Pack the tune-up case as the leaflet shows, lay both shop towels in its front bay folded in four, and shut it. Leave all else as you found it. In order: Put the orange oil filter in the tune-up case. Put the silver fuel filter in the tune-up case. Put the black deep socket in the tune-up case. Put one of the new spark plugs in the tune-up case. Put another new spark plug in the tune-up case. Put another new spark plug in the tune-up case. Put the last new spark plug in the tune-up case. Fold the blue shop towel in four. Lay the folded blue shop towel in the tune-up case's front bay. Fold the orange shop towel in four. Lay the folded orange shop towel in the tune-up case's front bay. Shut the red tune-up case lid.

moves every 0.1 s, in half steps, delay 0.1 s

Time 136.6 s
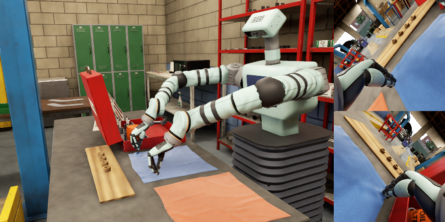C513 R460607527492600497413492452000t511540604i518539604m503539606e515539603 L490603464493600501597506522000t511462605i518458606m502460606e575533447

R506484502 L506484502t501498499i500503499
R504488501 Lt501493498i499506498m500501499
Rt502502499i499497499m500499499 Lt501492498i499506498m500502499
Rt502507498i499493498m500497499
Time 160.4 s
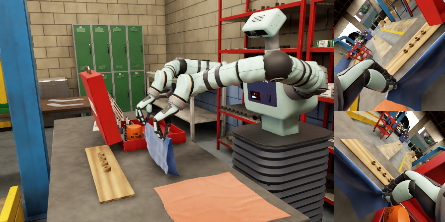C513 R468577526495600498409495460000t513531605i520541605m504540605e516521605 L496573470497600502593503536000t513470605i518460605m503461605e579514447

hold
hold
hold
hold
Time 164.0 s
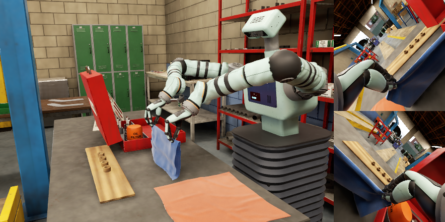C513 R476580529481598492411479460000t513531605i520541605m504540605e516522612 L505578473481598496592519535000t513470605i518460605m503461605e583514442

R534520514496500507500 L534518512496500507500
R534520514497500510500 L534520514496500507500
R532520511497500510500 L532522513498500508500e498512499
R532520511498500508500 L532522513497500510500
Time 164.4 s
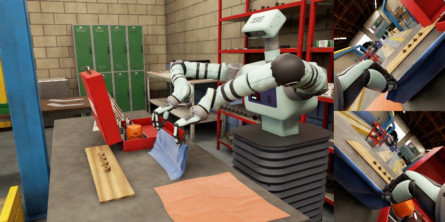C513 R483585532474596490412472461000t513531605i520541605m504540605e516525615 L512583476475597493590526535000t513470605i518460605m503461605e585516440

R532520513496500507500 L532522513495500509500
R532522513496500507500 L532522513496500507500
R530520513498500508500 L530520513498500508500
R530520513498500508500e499518498 L530520513498500508500
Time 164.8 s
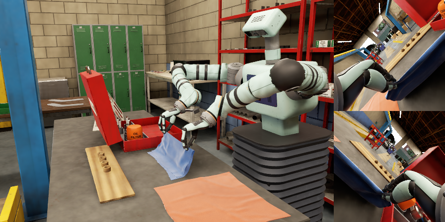C513 R489590534468594487414466462000t513531605i520541605m504540605e516529617 L519588478469595491588533534000t513470605i518460605m503461605e585520439

R530520513498500508500 L532520511496500507500
R530520513498500508500 L530520511496500507500
R530520513497500510500 L530520513498500508500
R530520513495500509500 L530520513498500508500e493524504
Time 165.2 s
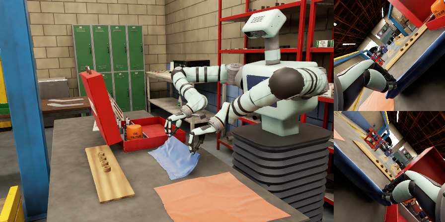C513 R495594537463592485416460463000t513531605i520541605m504540605e516534617 L525593481463592489586539533000t513470605i518460605m503461605e584526439

R530520511496500507500 L528520512496500507500
R528518510498500508500 L526518511496500507500
R526516510498500508500 L526518511498500508500e503546497
R524518509498500508500 L526518510496500507500e510558493
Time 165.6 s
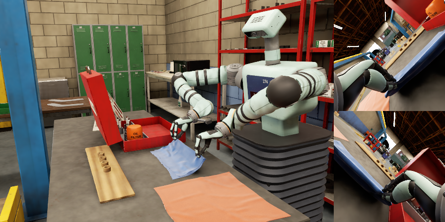C513 R501599539457589483419454464000t513531605i520541605m504540605e517541618 L531598483458590487584544532000t513470605i518460605m503461605e583532439

R524518509498500508500 L526516510495500509500e514562494
R526516510496500507500 L524516509497500510500e518562495
R526516510496500507500 L524518509498500508500e520560495
R524516509498500506500 L526516510496500505500e521556498
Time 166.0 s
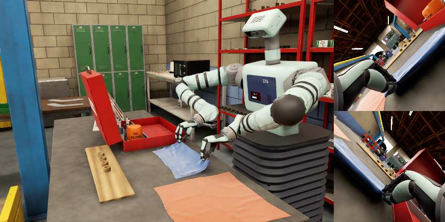C513 R506603541452586481422448465000t513531605i520541605m504540605e518548618 L536602485452587484581550531000t513470605i518460605m503461605e586545438

R524512509499500504500e510538507 L524512509499500504500e519548499
R522508510e513540512 L522510510499500504500e516538501
R520506510499500502500e511532512 L520506510499500502500e514530502
R519504507e512526508 L519504507e515524500
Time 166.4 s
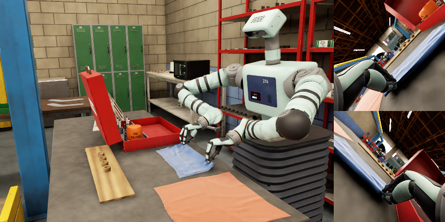C513 R511606543450584480423446465000t513531605i520541605m504540605e520556619 L541605487450585483579552531000t513470605i518460605m503461605e591556437

R519504507e510526507 L517504507e515524500
R517504507e510522507 L517502507e512522501
Le508512500
R504498501 L504498501
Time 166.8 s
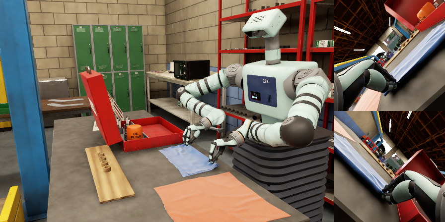C513 R515607544450584480423446465000t513531605i520541605m504540605e522562622 L544607488450585484579552531000t513470605i518460605m503461605e594562437

hold
hold
L502498501
L501498502e523530498
Le550562500
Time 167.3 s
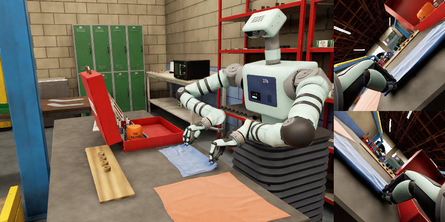C513 R515607544450584480423446465000t513531605i520541605m504540605e523562622 L544607488450585484579552531000t513470605i518460605m503461605e594563437

Le561570505
Le563570512
Le563570520
Le561568528
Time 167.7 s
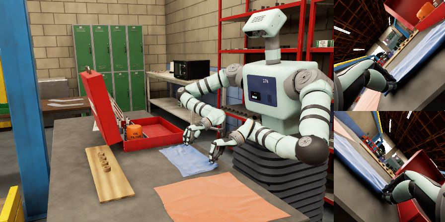C513 R515607544450584480424446465000t513531605i520541605m504540605e523562622 L544607488451586484580552531000t513470605i518460605m503461605e607577439

Re505510504 Le554558530
R502498501e520536518
Re533556530
Re543562531 L502496501
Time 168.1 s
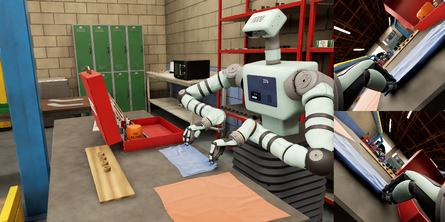C513 R515607544450584480423446465000t513531605i520541605m504540605e525566624 L544607488451585484580552531000t513470605i518460605m503461605e617589444

Re548560528 L502496501499500502500
Re548556522
R504496501t500505498i498499499m500504500 L504496501t501494497i500499500m500496500
R504494501t500492500i498513502m500513501 L504494501t500507499i501485502m500485501
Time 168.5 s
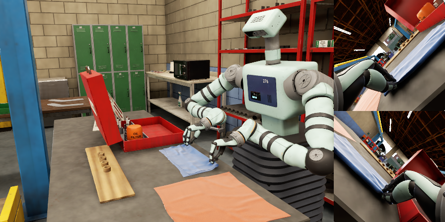C513 R515607544450584480423446465000t513531605i520541605m504540605e535579630 L544607488450585483579553531000t513470605i518460605m503461605e617589444

R504492501t500483499i499521501m500521500 L504492501t500516499i500477501m500476500
R507490504t500481500i500520500 L508492502t500518500i500478500m500481500
R511490505t500487500i499514499m500512500 L511490505t500513500m500488499
R515490506i499508499m500508500 L515490506i500493499m500493500
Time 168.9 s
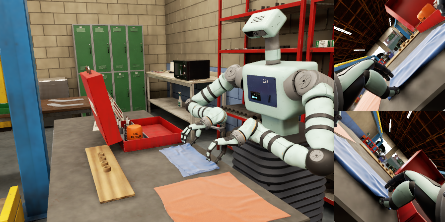C513 R516606545450584480423446465031t513516605i519560606m504560605e536581631 L545606489450585483579553531032t513484605i518439606m503440605e618589444

R517488507 L517488507t500502500
R519486507 L519486507501500498500
R517486505501498496500 L517484505501502496500
R514484502505494491500 L513482504502506492500
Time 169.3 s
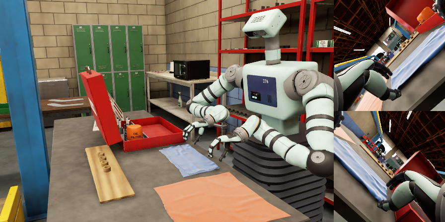C513 R519603546450584480423446465041t513513605i518566605m504566605e537582631 L549603490451586484580552531040t512487605i518435605m503435605e619591445

R514478502505492489500 L512478501504508487500
R515472500506490487500e501498504 L510474503506512485500e501496496
R510470494506488485500e563566499 L507472506506514485500e532544542
R507464490506486485500e640638467 L500468508504516485500e560608633
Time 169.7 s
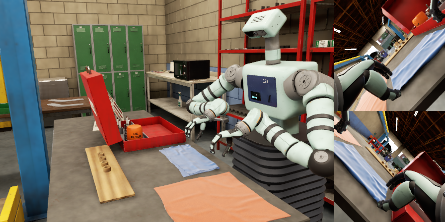C513 R522599545460589480421455457041t513513605i518566605m504566605e537582632 L550598491458590491587543526040t512487605i518435605m503434605e620590444

R498464501508488486500e685650413 L502470494502514484500e558622708
R490466514510492486500e683610354 L501474484503514482500e511568665
R491470510510492486500e602548367 L498478487503514482500e467514565
R492474498510492488500e517504418 L493480490502512486500e456494508
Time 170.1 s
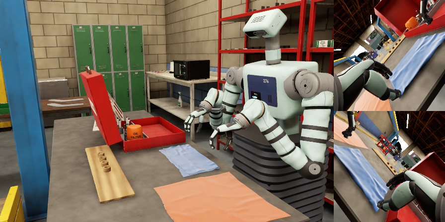C513 R522593546474595483421469448041t513512605i518566605m504566605e572610613 L550592489471596499594529516040t512487605i518435605m503434605e628610477

R493480496508494494500e487494457 L491484493500510492500e468492497
Re490498483 Le484496498
L505494505498500499500
R506494502 L505496504
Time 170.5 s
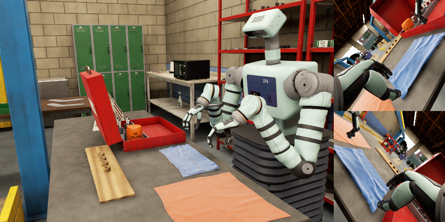C513 R521590545479597486422475443041t513512605i518566605m504566605e573610601 L548590488476597501597524510040t512487605i518435605m503434605e622609478

hold
hold
hold
hold
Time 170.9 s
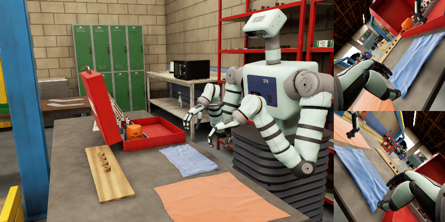C513 R521590545478597486422474443041t513512605i518566605m504566605e573610601 L549590488476597500597523510040t512487605i518435605m503434605e621609478

R501498502
L500496500
hold
R500498500
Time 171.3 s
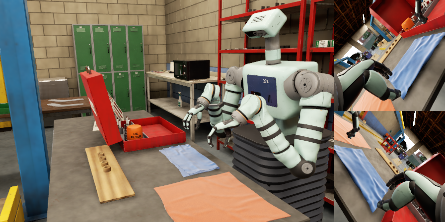C513 R521590545478597486422474443041t513512605i518566605m504566605e573610601 L548590488476597500597524510040t512487605i518435605m503434605e621609478

hold
Rt500499500i500502500m500502500 L501498502t500501500i500498500m500498500
R502496499500494500500t500493500i500507500m500507500e490496507 L495498503500506500500t500507500i500492500m500493500
R502496494501488498500i500508500m500507500e477494514 L489496503501512498500m500492500
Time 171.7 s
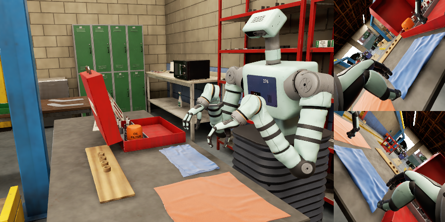C513 R521590545479597486422474443042t513512605i518567605m504567605e573610601 L548590488476597500597523510042t512488605i518434605m503433605e621609478

R499498487501480496500t500494500e465490521 L481496503501518496500t500506500
R499500483503474497500e452484530 L470498504499524496500
R499502483503472497500m500501500e447480533 L467500505499528496500
R499502481504470495500e456480523 L467500505500530494500
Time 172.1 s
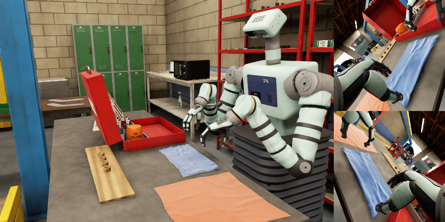C513 R521591541483597485432477430055t513505605i518574605m504573605e566608606 L542590489480598503598520494055t512494605i518427605m503426605e617607474

R502502480504468495500 L467500507500530494500
R502502480503468497500 L468500510499530496500
R502504480503470497500 L470502510499530496500
R502504478503470497500 L470502510499528496500
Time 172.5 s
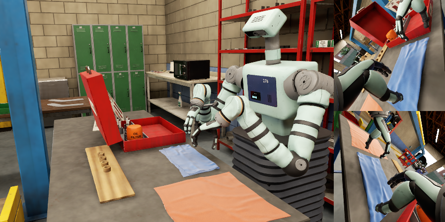C513 R521592535490598485450482415056t513505605i518574605m504573605e558604609 L533591490486599507595515471056t512495605i518427605m503426605e610603469

R500504477502470499500 L470502512499528498500
R500506477504468499500 L470502512499530498500
R502506478505470497500 L470502512499530496500
R502506478505472497500e485492481 L471504513499528496500e465482505
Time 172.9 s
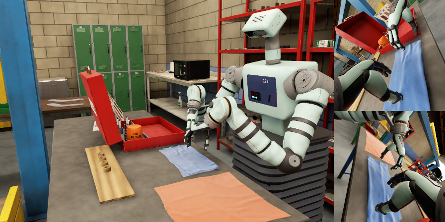C513 R522594529495599487471486405056t513505605i518574605m504573605e553601608 L524592493491599508586512450056t512495605i518427605m503426605e603598466

R501508475504470499500 L471504515497528497500
R501508473504470499500 L468504516497530497500
R501508473504470499500 L468506516497530497500
R501508473504470501500 L470508517496528499500
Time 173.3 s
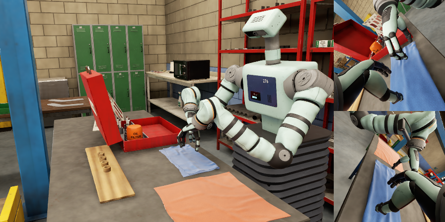C513 R522597523499599490494490401056t513505605i518574605m504573605e549598604 L516594496497600508573508432056t512495605i518427605m503426605e595593467

R501510473504470501500 L470510518496528499500
R503512474504470499500e490490470 L472510519497530497500
R503514474504470501500 L476514518496530499500
R503516476502470501500 L481516517498528499500e472474503
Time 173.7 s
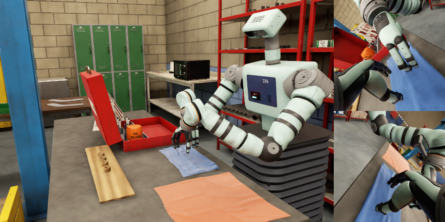C513 R523601516501600494517494402056t513505605i518574605m504573605e546596599 L508597501501600505555504417056t512495605i518427605m503426605e586588470

R505516481502472501500 L488516513498524499500e479476500
R506518485501476502500 L493516509499520502500e488488507
R507518491500484500500 L499516510499516502500e492494506
R505516495500490500500e496498499 L502516507500510500500e496496501
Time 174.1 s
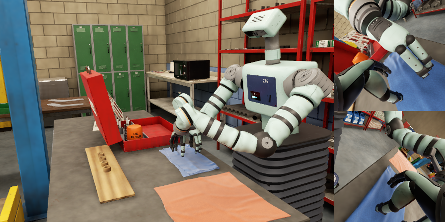C513 R525605512502600495537495407056t513505605i518574605m504573605e545594594 L504602504501600504539503408056t512495605i518427605m503426605e582584471

R502514499500494500500e492496506 L501512502500504500500e499496496
R500512500e493498509 L501510502e500496494
R502508501 L502508501
R502506501 L504506499
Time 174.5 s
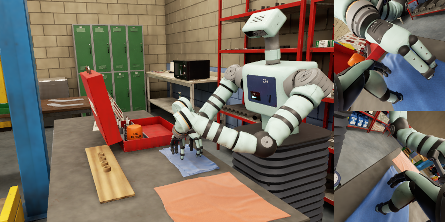C513 R525609511502600496540495409056t513505605i518574605m504573605e544594595 L504605505502600504536503407056t512495605i518427605m503426605e582583470

R502508501 L504508499
R502508501 L502508501
R502508501 L502506501
R501506502 L502506501
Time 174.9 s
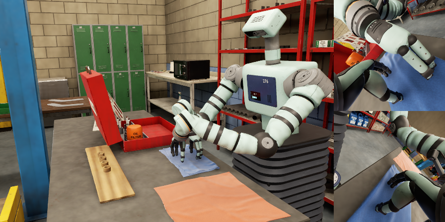C513 R525611511502600496540495409056t513505605i518574605m504573605e545594595 L504608505502600504536503407056t512495605i518427605m503426605e582584470

R502502501 L502504501
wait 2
Rt500501500i500498500m500498500 Lt501498500i500503500m500502500
Rt500504500i500495500m500495500 Lt500495500i500506500m500505500
Ri500495500
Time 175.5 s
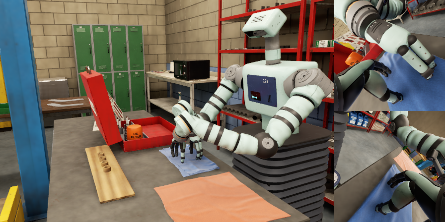C513 R525612511502600495540495409056t513505605i518574605m503573605e545595595 L504608505501600504536503407055t512495605i518427605m503427605e583584470

Rt500504500i500495500m500495500 Lt500495500i500505500m500505500
Rt500504500i500495500m500495500 Lt500496500i500505500m500505500
Rt500504500i500495500m500495500 Lt500496500i500505500m500505500
Rt500504500i500495500m500495500 Lt500495500i500505500m500505500
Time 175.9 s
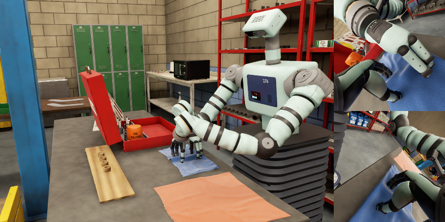C513 R525612511502600495540495409048t513508605i518568605m503568605e545595595 L504608505501600504536503407046t512491605i518433605m503432605e583584470

Rt500504500i500495500m500495500 Li500505500m500504500
Rt500504500i500495500m500496500 Lt500495500i500505500m500504500
Rt500505500i500495500m500496500 Li500505500m500504500
Rt500505500i500495500m500496500 Lt500495500i500505500m500504500
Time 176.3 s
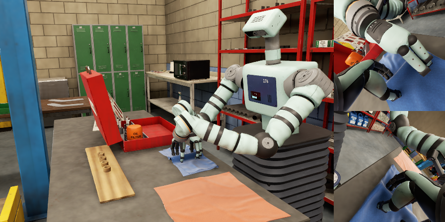C513 R525612511502600495540495409040t512511605i518563605m503562605e545595595 L504608505501600504536503407038t512488605i518438605m503437605e583584470

Rt500505500i500495500m500496500 Lt501495500i500505500m500504500
Rt500505500i500495500m500496500 Lt501495500i500505500m500504500
Rt500505500i500495500m500496500 Lt500495500i500505500m500504501
Rt500506500i500495500m500496500 Lt500495500i500505500m500504501
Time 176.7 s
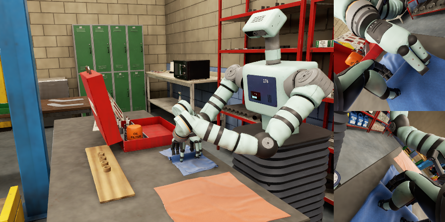C513 R525612511502600495540495409031t512515605i518558605m503558605e545595595 L504608505501600504536503407029t512484605i518443605m503442605e583584470

Rt500506500i500495500m500496500 Lt500494500i500505500m500505500
Rt500506500i500494500m500496500 Lt500494500i500506500m500505500
Rt500506500i500494500m500496501 Lt500494500i500506500m500505500
Rt500506500i500494500m500496501 Lt500494500i500506500m500505500
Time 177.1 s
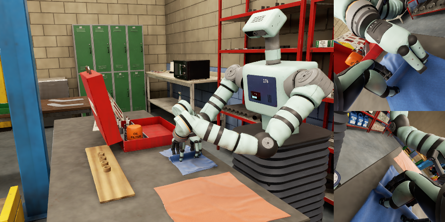C513 R525612511502600495540495409020t512520605i518553606m504553605e545595595 L504608505501600504536503407018t512479605i518449606m503448605e583584470

Rt500506500i500494500m500495500 Lt500494500i500506500m500505500
Rt500506500i500494500m500494500 Lt500494500i500506500m500505500
Rt500507500i500493500m500494500 Lt500493500i500507499m500505500
Rt501507500i500493499m500494500 Lt500493500i500507498m500505500
